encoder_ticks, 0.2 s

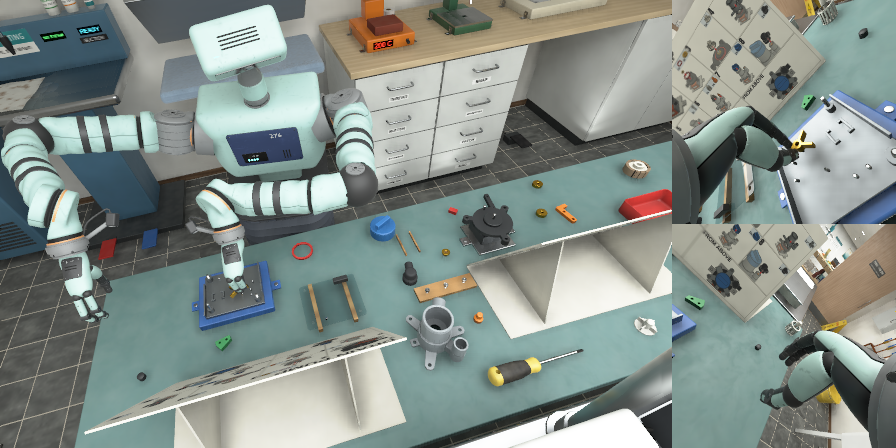R joints 117 95 -95 111 -111 65 -159, 559 -316 138, 0 0 -100, 99 13 0, 48, tips 13 9 104, 18 69 105, 4 70 105. L joints 105 24 -73 99 100 -125 148, 508 -67 60, 0 0 -100, -98 -19 0, 0, tips 14 -32 104, 14 -46 104, 6 -38 53. Torso joints 154. Base. Camera 973 164 738, -67 0 -74, 9 99 -8
3375,3124,967,3310,786,2782,237,48,13,9,104,18,69,105,4,70,105,3242,2323,1214,3171,3183,631,3726,0,14,-32,104,14,-46,104,6,-38,53,154,0,0,2048

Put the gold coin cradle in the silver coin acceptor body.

3375,3124,967,3311,786,2782,237,48,13,9,104,18,69,105,4,70,105,3240,2327,1214,3174,3182,632,3726,0,14,-36,102,15,-41,103,6,-38,53,154,0,0,2048
